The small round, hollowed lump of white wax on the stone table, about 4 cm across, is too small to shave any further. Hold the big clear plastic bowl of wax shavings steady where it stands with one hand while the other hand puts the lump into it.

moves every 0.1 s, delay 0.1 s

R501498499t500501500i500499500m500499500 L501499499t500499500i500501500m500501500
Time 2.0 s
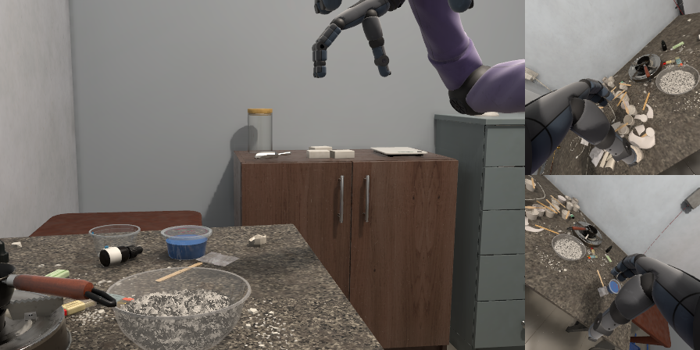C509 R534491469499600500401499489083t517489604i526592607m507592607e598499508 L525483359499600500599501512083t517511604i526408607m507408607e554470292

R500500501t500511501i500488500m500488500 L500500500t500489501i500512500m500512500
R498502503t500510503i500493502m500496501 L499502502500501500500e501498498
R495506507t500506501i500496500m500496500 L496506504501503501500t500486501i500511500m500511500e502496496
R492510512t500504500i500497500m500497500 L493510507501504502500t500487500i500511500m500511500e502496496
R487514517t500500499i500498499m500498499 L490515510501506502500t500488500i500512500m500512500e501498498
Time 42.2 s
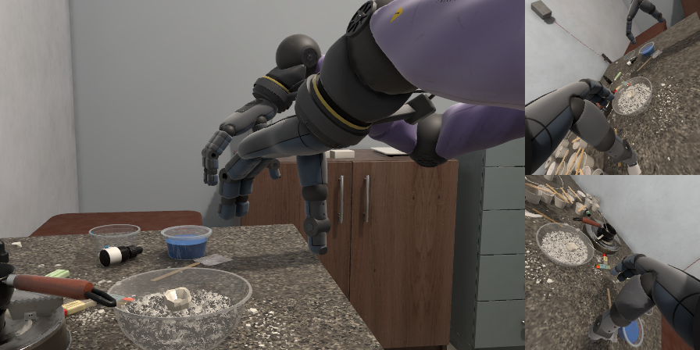C509 R493530459499600499407499463083t516489604i526592607m507592607e575521495 L504531377485598512576519438083t517511604i526408607m507408607e551496286

L511493488500498500500
L508495491
L506497494
hold
hold
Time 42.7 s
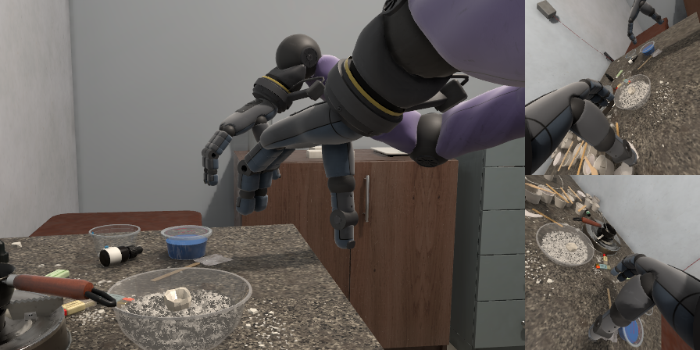C509 R493530459499600499407499463083t516489604i526592607m507592607e575521495 L508528373485598512577519439083t517511604i526408607m507408607e553495280

L501499499
hold
hold
hold
hold
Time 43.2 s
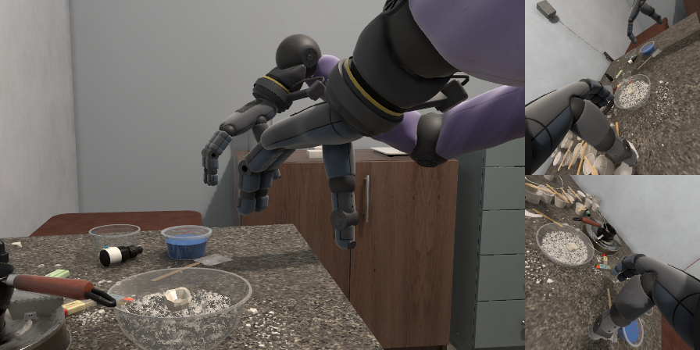C509 R493530459499600499407499463083t516489604i526592607m507592607e575521495 L508528373485598512577519439083t517511604i526408607m507408607e553495280

hold
hold
hold
hold
hold
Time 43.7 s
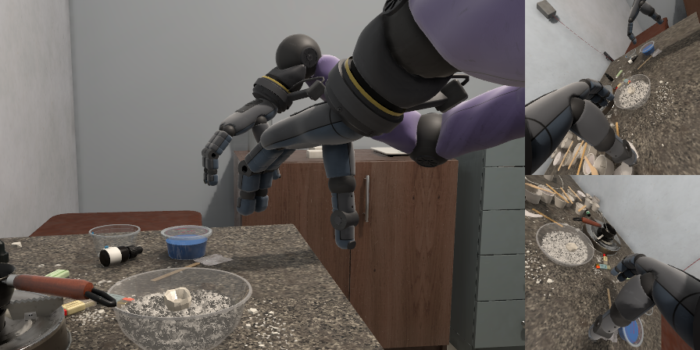C509 R493530459499600499407499463083t516489604i526592607m507592607e575521495 L508529373485598512577519439083t517511604i526408607m507408607e553495280

done
